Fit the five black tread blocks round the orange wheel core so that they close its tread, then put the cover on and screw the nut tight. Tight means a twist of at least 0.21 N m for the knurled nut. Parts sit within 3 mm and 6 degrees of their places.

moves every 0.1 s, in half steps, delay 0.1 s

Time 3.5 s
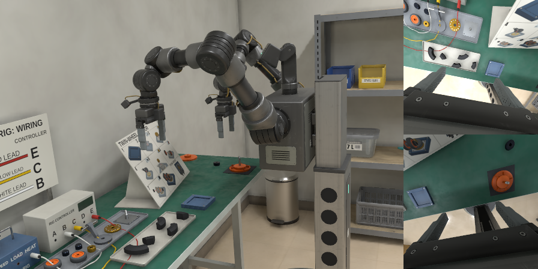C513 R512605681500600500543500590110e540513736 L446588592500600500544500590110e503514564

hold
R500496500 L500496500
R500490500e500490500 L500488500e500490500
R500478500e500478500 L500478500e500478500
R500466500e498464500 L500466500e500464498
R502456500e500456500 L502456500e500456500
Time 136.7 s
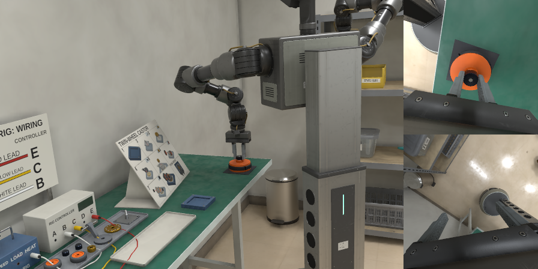C513 R675550794500600500546500411110e717478750 L527645718500600500411500545030e473548725

L500514500500624500500
L500514500500624500500e502508500
L502514500500624500500
L502514500500610500500
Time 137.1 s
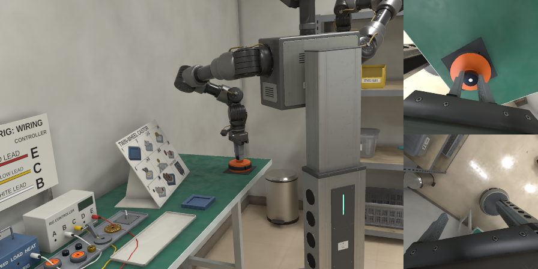C513 R675550794500600500546500411110e717478750 L527645718500600500469500595030e473548726

L502514500500582500500
L502514500500552498500
hold
hold
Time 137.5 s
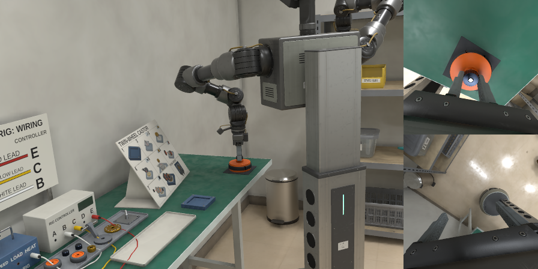C513 R675550794500600500546500411110e716478750 L527645718500600500516500599031e473548726

L500510500500504500500
hold
L500510500500504500500
hold
L498504500500502500500
L498498498500500500515
L498496498
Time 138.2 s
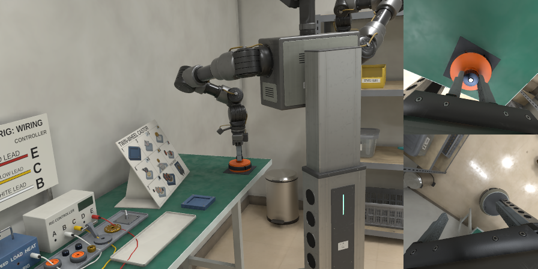C513 R675550794500600500546500411110e717478750 L527645718500600500518500598031e473548726

hold
hold
L500496500
L498480502e501478506
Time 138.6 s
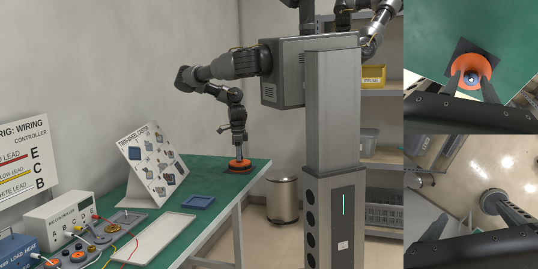C513 R675550795500600500546500411110e716478750 L527645717500600500518500598046e473548726

L498460502500500500534
L500432502
L502410500
L500402500e506402513
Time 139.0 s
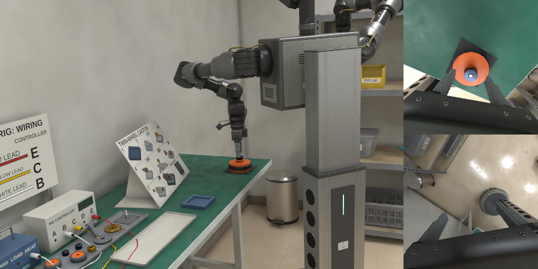C513 R675550795500600500546500411110e716478750 L527638718500600500518500598074e473541727

L504410499e524374519
L505432497498502500500e570330534
L502456498498500500500e602322536
L495472503e598358522
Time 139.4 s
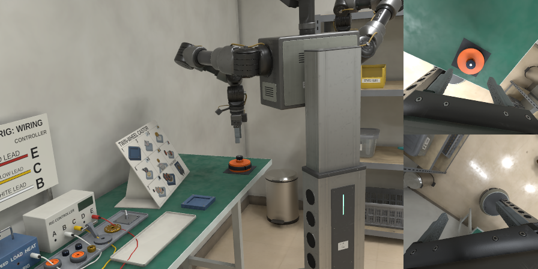C513 R675550794500600500546500411110e717478750 L528621717501600500518500598080e478517731

L497482506
hold
hold
hold
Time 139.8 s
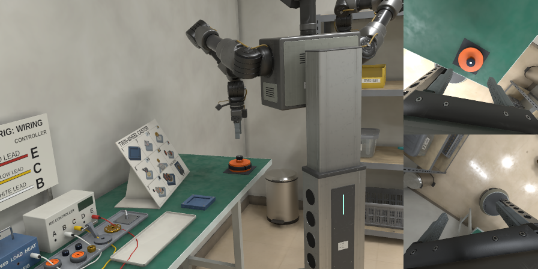C513 R675550795500600500546500411110e716478750 L528617718500600500517500598080e491499734

hold
hold
hold
hold
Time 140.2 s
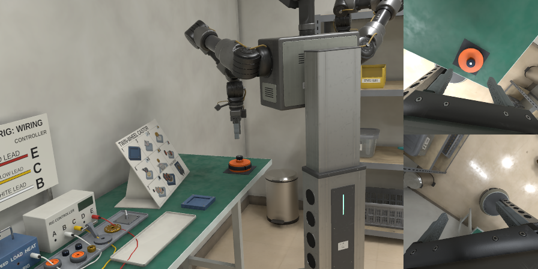C513 R675550795500600500546500411110e716478750 L527617718501600500518500598080e491499734

hold
hold
hold
hold
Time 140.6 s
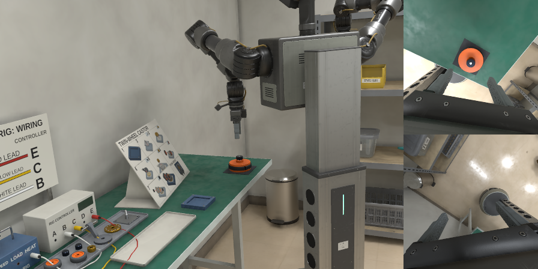C513 R675550795500600500546500411110e716478750 L527617718501600500518500598080e491499734

hold
hold
hold
hold
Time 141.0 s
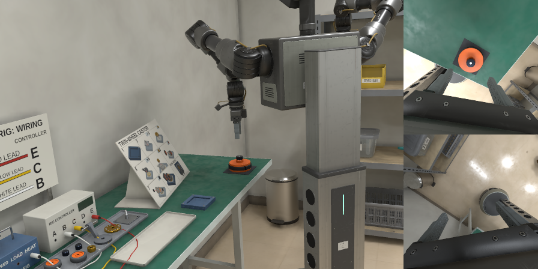C513 R675550795500600500546500411110e716478750 L527617718501600500518500598080e491499734

hold
hold
hold
hold
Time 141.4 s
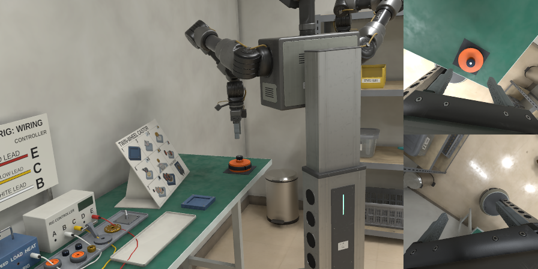C513 R675550795500600500546500411110e716478750 L527617718501600500518500598080e491499734

done
